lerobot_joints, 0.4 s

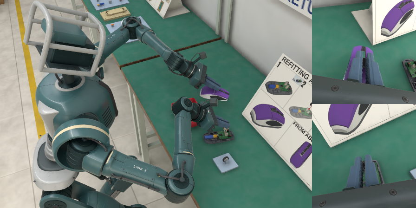R joints 71 28 -75 109 -158 88 75, 571 -80 70, 82 -4 -58, -4 -100 0, 6. L joints 98 44 -101 110 -137 48 66, 591 100 110, 78 -32 -55, -39 -92 -1, 8. Torso joints 253. Base. Camera 210 -899 978, 9 74 -67, 98 -17 -6
{"right_j1.pos": 70.6, "right_j2.pos": 28.0, "right_j3.pos": -74.9, "right_j4.pos": 109.3, "right_j5.pos": -158.1, "right_j6.pos": 88.2, "right_j7.pos": 75.4, "right_grip.pos": 5, "left_j1.pos": 98.1, "left_j2.pos": 43.7, "left_j3.pos": -100.8, "left_j4.pos": 109.6, "left_j5.pos": -136.9, "left_j6.pos": 47.5, "left_j7.pos": 65.6, "left_grip.pos": 7, "t1.pos": 253.3, "forward.pos": 0.0, "left.pos": 0.0, "turn_left.pos": 0.0}

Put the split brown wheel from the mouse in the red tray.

{"right_j1.pos": 72.9, "right_j2.pos": 28.7, "right_j3.pos": -73.7, "right_j4.pos": 117.8, "right_j5.pos": -152.1, "right_j6.pos": 86.1, "right_j7.pos": 70.0, "right_grip.pos": 0, "left_j1.pos": 97.8, "left_j2.pos": 43.6, "left_j3.pos": -100.9, "left_j4.pos": 109.6, "left_j5.pos": -137.3, "left_j6.pos": 47.4, "left_j7.pos": 65.9, "left_grip.pos": 0, "t1.pos": 255.8, "forward.pos": 0.0, "left.pos": -0.1, "turn_left.pos": 0.0}
